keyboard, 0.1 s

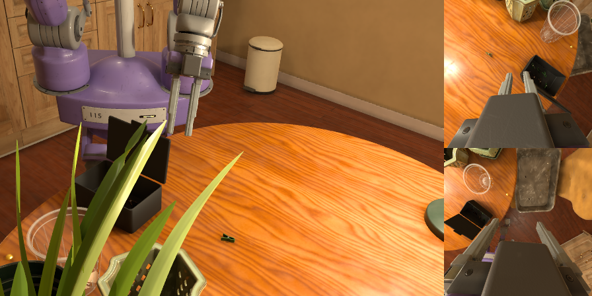R -395 240 553, 0 100 0, -99 0 -13, 80. L -45 408 708, -8 89 -44, -98 -16 -15, 23. Camera 600, 5 53 85, 100 -9 0

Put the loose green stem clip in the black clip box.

L> d7 f5 s6 i2 q4 j1
